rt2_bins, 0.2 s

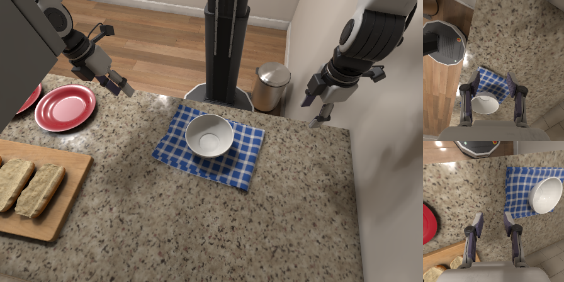R 593 -188 169, -6 31 -95, 11 95 30, 42. L 569 329 192, 0 0 -100, 94 34 0, 55. Camera 925 139 632, -45 -8 -89, -21 98 1

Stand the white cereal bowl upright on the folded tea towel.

0 124 109 128 128 128 128 144 128 127 128 128 128 128 109
